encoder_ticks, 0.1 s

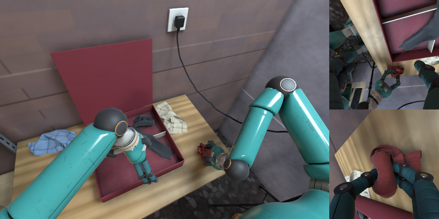R joints 142 42 -105 141 68 -93 -28, 417 -91 787, 58 -22 -78, -73 29 -63, 14, tips 0 -16 146, 12 15 147, -12 15 147. L joints 127 91 -71 116 128 -85 -141, 425 190 932, -12 -36 -93, 95 -30 0, 110, tips 0 64 146, 12 -63 147, -12 -63 147. Torso joints 301. Base. Camera 224 278 1447, 56 -34 -75, -43 -90 8
3667,2522,848,3648,2822,992,1729,14,0,-16,146,12,15,147,-12,15,147,3488,3086,1238,3367,3507,1083,440,110,0,64,146,12,-63,147,-12,-63,147,301,0,0,2048

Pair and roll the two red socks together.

3662,2552,869,3654,2845,1030,1694,24,0,-20,146,12,18,147,-12,18,147,3488,3086,1238,3367,3506,1083,441,110,0,64,146,12,-63,147,-12,-63,147,301,0,0,2048
